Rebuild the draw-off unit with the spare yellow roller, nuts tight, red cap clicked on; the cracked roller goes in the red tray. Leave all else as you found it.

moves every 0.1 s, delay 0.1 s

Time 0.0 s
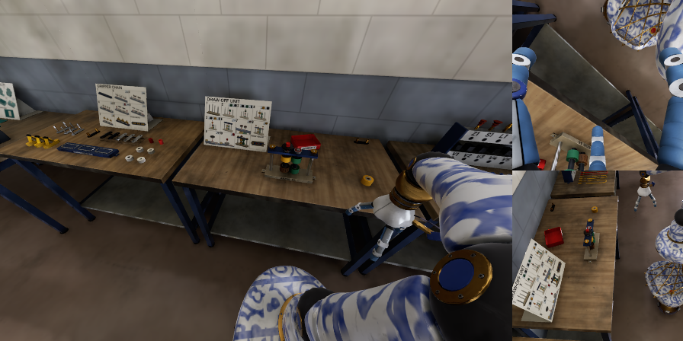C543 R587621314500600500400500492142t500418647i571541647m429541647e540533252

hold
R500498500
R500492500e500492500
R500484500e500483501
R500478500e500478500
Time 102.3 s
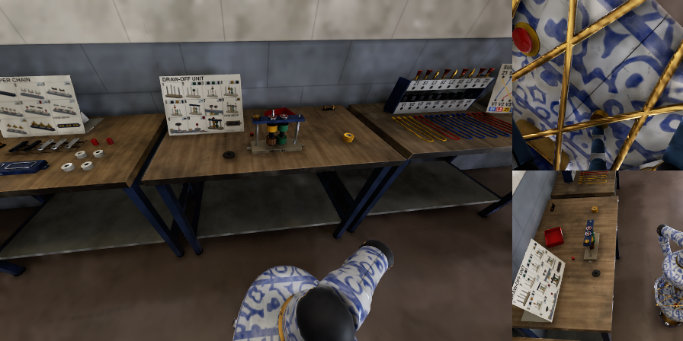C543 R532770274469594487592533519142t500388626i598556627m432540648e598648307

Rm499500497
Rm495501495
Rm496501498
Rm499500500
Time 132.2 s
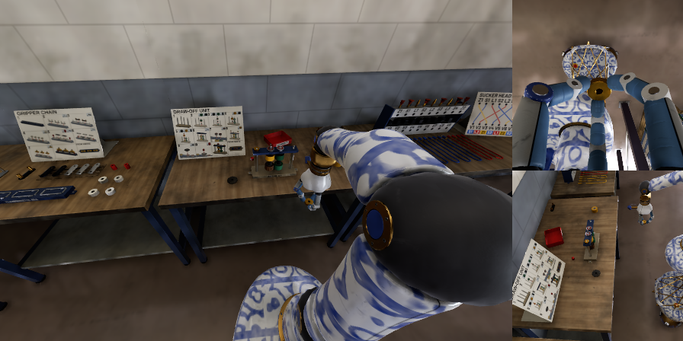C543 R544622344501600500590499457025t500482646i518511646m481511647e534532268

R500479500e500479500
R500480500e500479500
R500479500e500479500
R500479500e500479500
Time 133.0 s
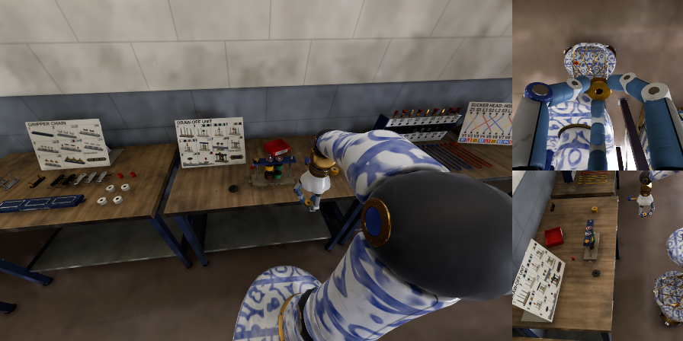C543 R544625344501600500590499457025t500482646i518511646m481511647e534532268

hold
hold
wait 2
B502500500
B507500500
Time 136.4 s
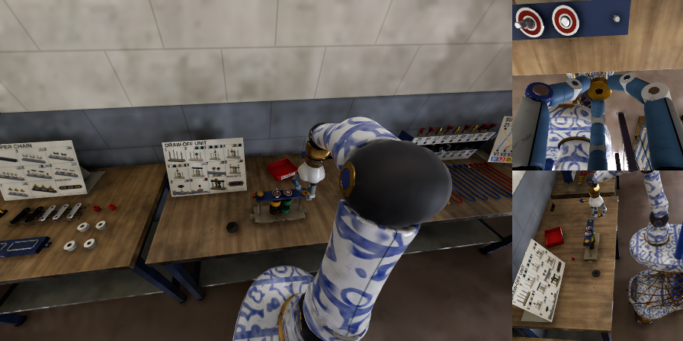C543 R546629363500600499590499457025t500482646i518511646m481511647e536537291

R504513551
R504514550
R504516549
R504521548
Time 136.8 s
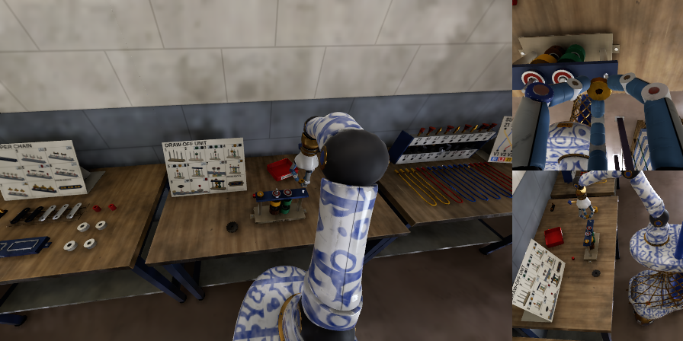C543 R547635384501600499590499457025t500482646i518511646m481511647e537547311

R504527546
R504532542
R503535537
R502536532
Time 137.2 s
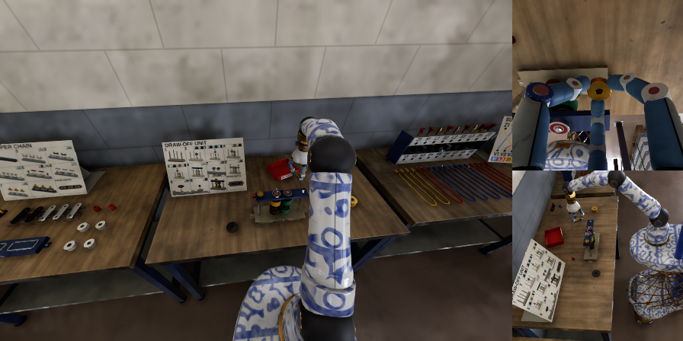C543 R549647403500600499590499457025t500482646i518511646m481511647e539563328

R502536527
R502534518
R501532509m514496494
R500532503
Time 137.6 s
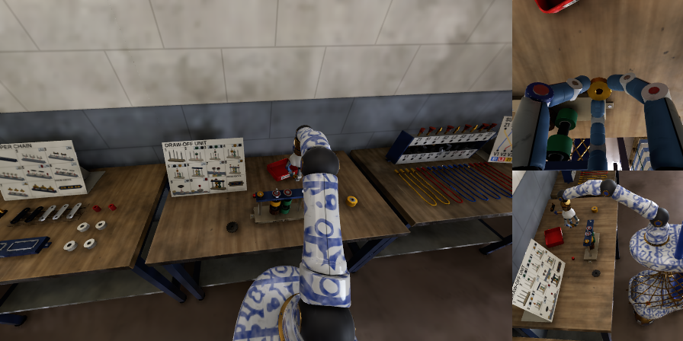C543 R549662412501600499590499457025t500482646i518511646m481511647e539576336

R500532501
R500532501
R500531500
R500527500
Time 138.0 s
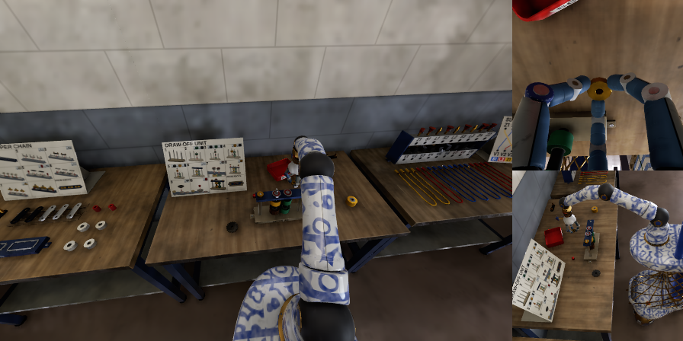C543 R549676413501600499590499457025t500482646i518511646m482511647e539582339

R500521500
R500515500
R500509499
R500505499
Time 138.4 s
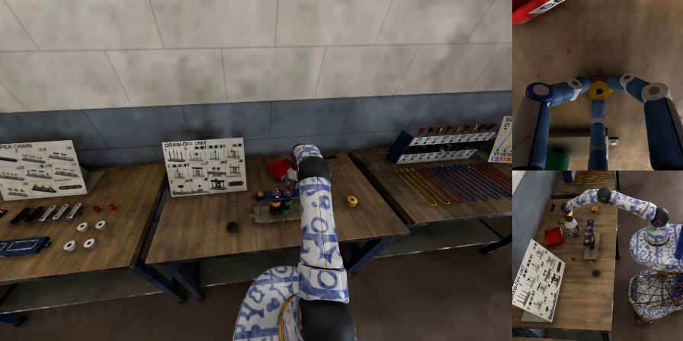C543 R549684413501600500590499457025t500482646i518511646m482511647e540585341

R500501500
hold
hold
R500500500t500504498i490496496m510497496
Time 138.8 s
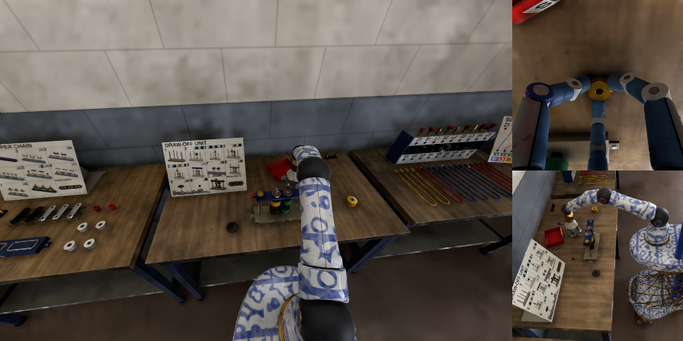C543 R549685413501600500590499457025t500482646i518511646m482511646e540586341

Rt500501500i497499499m503499499
Rt500499500i501500500m499500500
Rt500499500i501501500m499501500
R500498500t500498500i501501500m499501500
R500496500t500497500i502501500m498501500
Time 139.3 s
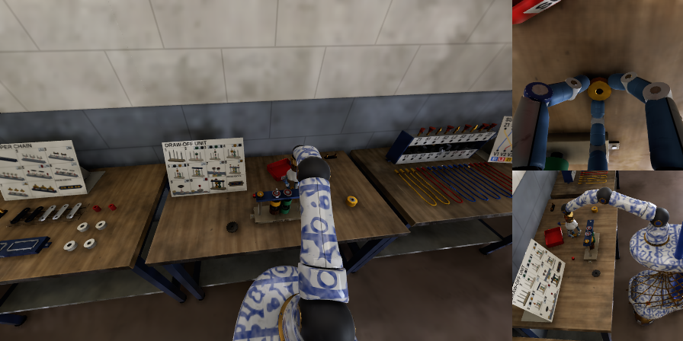C543 R549685413501600500590499457029t500480646i520512647m480512647e540585341

R500489499t500493500i505503500m495503500
R500481499t500491500i507504500m493504500
R500469500t500492500m495503500e503485493
R500461500i503502500
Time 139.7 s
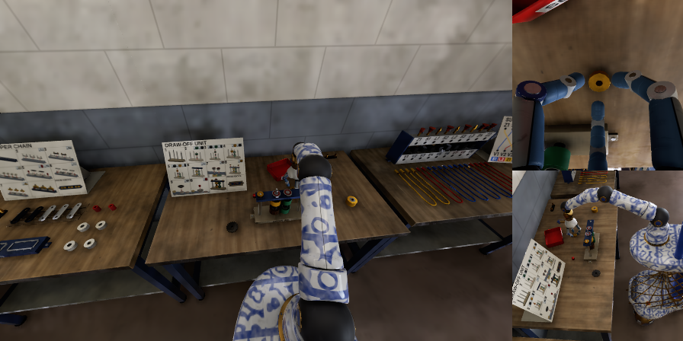C543 R549677413501600500590499457043t500471646i526515647m474515647e540581339

R500457499
R498456498
R490457492499503500500
R482461484499506500500
